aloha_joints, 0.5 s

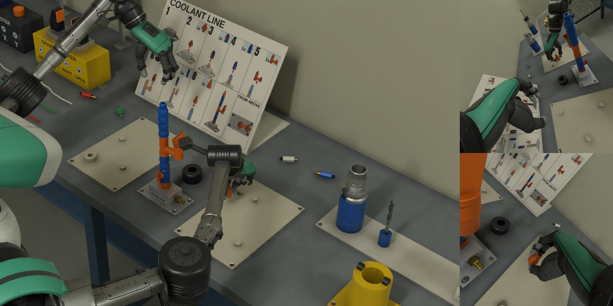R joints 100 9 -87 62 -100 55 -158, 650 94 51, -6 9 -99, 82 57 0, 16, tips 15 31 124, 24 62 125, 6 62 125, -10 43 56, -22 42 51. L joints 98 47 -40 51 87 -102 -50, 610 395 216, 0 0 -100, -58 82 0, 43, tips 15 -18 125, 24 -76 126, 6 -75 125, -10 -40 66, -22 -39 60. Torso joints 180. Camera -70 -1083 1249, 41 67 -62, 86 -50 3
[1.709, 0.823, -0.696, 0.885, 1.518, -1.775, -0.879, 0.44, 0.015, -0.018, 0.125, 0.024, -0.076, 0.126, 0.006, -0.075, 0.125, -0.010, -0.040, 0.066, -0.022, -0.039, 0.060, 1.746, 0.161, -1.511, 1.081, -1.746, 0.960, -2.758, 0.17, 0.015, 0.031, 0.124, 0.024, 0.062, 0.125, 0.006, 0.062, 0.125, -0.010, 0.043, 0.056, -0.022, 0.042, 0.051, 0.180]

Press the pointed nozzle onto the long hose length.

[1.708, 0.823, -0.696, 0.885, 1.518, -1.774, -0.879, 0.44, 0.015, -0.018, 0.124, 0.023, -0.076, 0.126, 0.006, -0.075, 0.125, -0.010, -0.040, 0.066, -0.022, -0.039, 0.060, 1.810, 0.155, -1.475, 1.070, -1.706, 1.030, -2.772, 0.02, 0.016, 0.045, 0.120, 0.023, 0.055, 0.123, 0.006, 0.057, 0.123, -0.010, 0.042, 0.056, -0.021, 0.041, 0.052, 0.180]
